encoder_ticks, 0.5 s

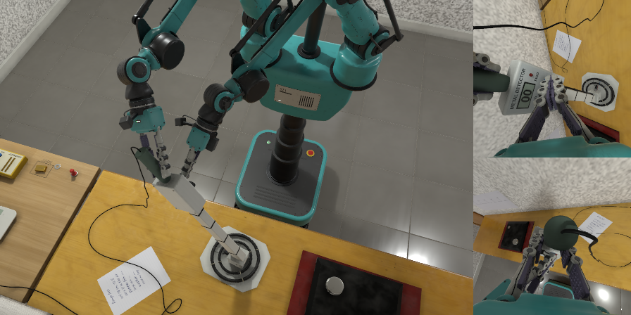R joints 21 25 115 40 64 161, 697 -274 1328, 61 39 -69, -1 -87 -50, 30. L joints -39 38 129 -22 46 -48, 661 -237 1230, 71 -22 -67, -69 0 -73, 0. Torso joints 380. Camera 1074 62 2173, -48 -16 -86, -30 95 0
2284,2331,3362,2503,2781,3875,30,1609,2475,3512,1799,2572,1503,0,380

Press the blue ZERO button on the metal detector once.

2283,2329,3359,2499,2785,3879,50,1584,2399,3552,1777,2582,1534,37,380
